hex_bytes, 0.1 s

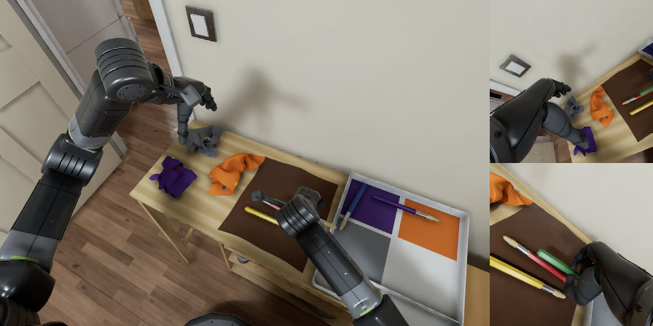R 119 718 335, 0 100 0, 47 0 88, 3, tips 18 33 106, 18 58 108, 7 44 64, -10 42 58, -22 41 53. L -128 429 427, 0 100 0, -47 0 -88, 96, tips 15 12 123, 21 -106 124, 4 -106 125, -13 -107 122, -28 -104 102. Base. Camera 1613, -4 81 58, 100 5 0

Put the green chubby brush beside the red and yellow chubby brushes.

8B07CB8058037FE81FFEC800800800800800800800800800800800800800800800800800800800800800000800800800800800800800800800800800800800800800800800800
